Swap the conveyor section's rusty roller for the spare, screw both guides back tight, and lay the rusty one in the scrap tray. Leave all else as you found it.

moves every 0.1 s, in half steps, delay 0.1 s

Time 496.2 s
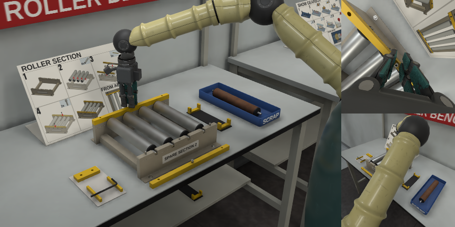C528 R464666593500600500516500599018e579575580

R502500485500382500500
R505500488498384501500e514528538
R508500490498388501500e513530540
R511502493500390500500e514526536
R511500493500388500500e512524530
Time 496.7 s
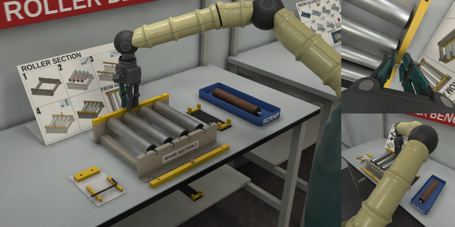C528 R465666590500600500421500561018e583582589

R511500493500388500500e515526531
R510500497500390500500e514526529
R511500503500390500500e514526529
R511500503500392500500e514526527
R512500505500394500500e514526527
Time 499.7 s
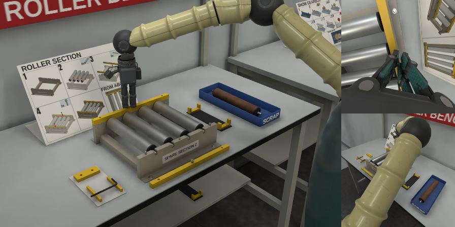C528 R464666592500600499492501600009e580576582

R504500514502618499500
R507498511502616499500e490474461
R509500510502616499500e491474459
R510500508501618498500e490476455
R512500505501616498500
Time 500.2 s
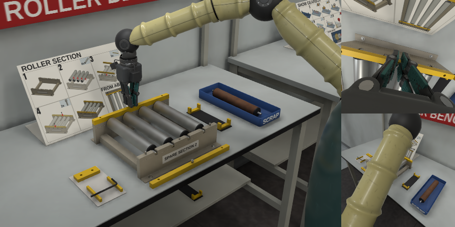C528 R466666595499600500585501552009e577570572

R513500503501614498500
R513500501502606499500
R510500499500594500500e493484467
R510500497500592500500e494488471
R509500495500602500500e488486454
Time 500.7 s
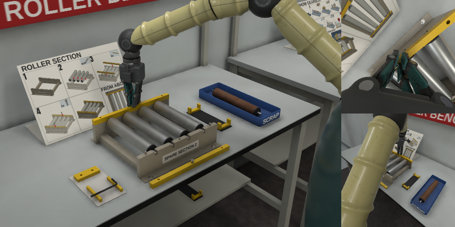C528 R469666596500600500591500458009e574564559

R508500492500612500500e482486439
R508500490500616500500e478490433
R506500490500602500500e477494438
R502500493500560500500e487498466
hold
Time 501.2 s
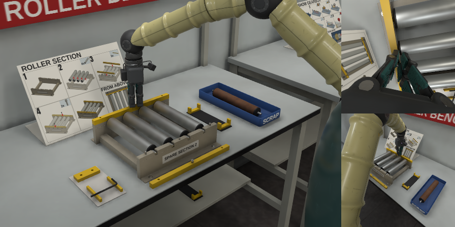C528 R471666593500600500518500402009e570561544

hold
R500500500500500500514
R500500500500500500509
hold
hold
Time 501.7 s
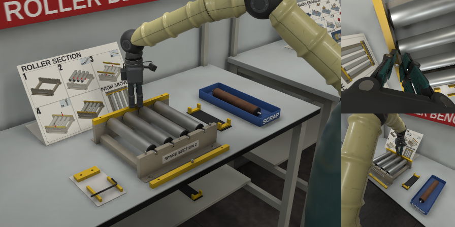C528 R471666593500600500514500401018e569561543

R500502500500498500500
R499502502500464500500
R496502509500418500500
R495502512500392500500
R493502512500384500500e521514571
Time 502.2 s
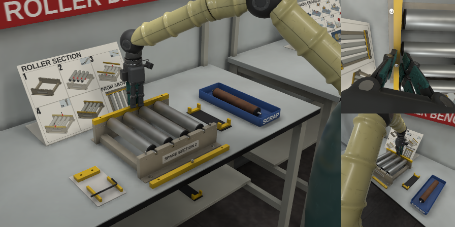C528 R470666594500600500552500414018e571561547

R489500507500382500500e521518571
R488502507498382501500
R486500504498384501500
R487500499500384500500
R488500495500384500500e512526551
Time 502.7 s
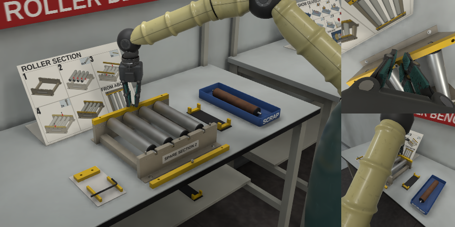C528 R467666596500600500600500507018e576566565

R488502493500384500500e512528551
R490500492500384500500e510528547
R491500490500384500500
R494500487498384501500
R498502486498384501500
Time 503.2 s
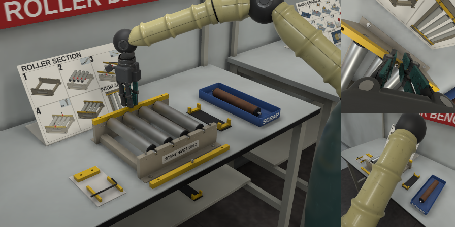C528 R464666594500600500540500592018e578573577

R501500487500384500500e512526536
R501500487500384500500e514528538
R505502488500384500500e514526536
R508500490500388500500e515522533
R510500489500390500500e515522533
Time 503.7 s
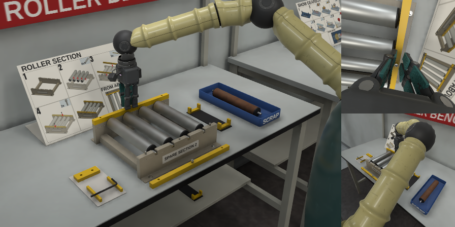C528 R465666590500600500438500578018e582580586

R511500493500388500500e515522533
R511500495500388500500e515524531
R512500499500390500500e515526531
R513500501500390500500e512526530
R511500503499392498500e514528527
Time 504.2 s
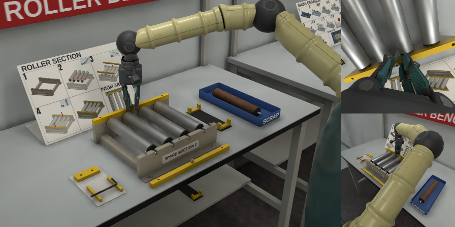C528 R468666589500600500401500486018e586586595

R509500504499394498500e511528526
R508500506500394500500e511528526
R508502506498402501500
R505500505498438501500
hold
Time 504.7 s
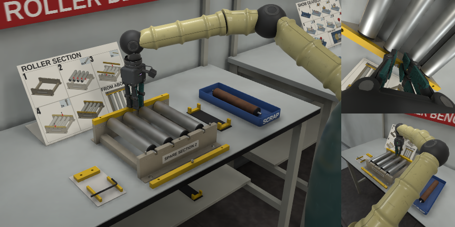C528 R470666591500600500453500412018e589593602

R499500498
hold
R500500500500500500482
hold
hold
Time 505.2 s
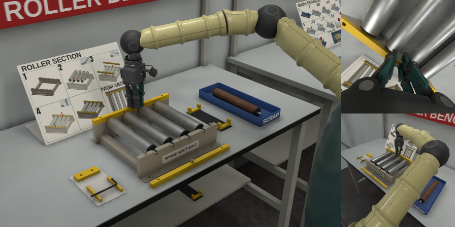C528 R470666591500600500456500410010e589594603

hold
R500500500502508499500
R497500497502544499500
R494500493500584500500e491482484
R492500492500604500500e490478480
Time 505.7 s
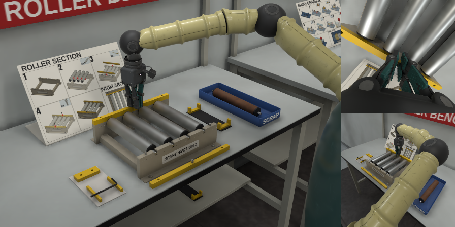C528 R470666591500600500445500417009e589592601

R490500494500606500500e487476475
R489500497500606500500e486474473
R487500497500610500500e486474471
R488500501500612500500e483474469
R488500503500612500500e483476467
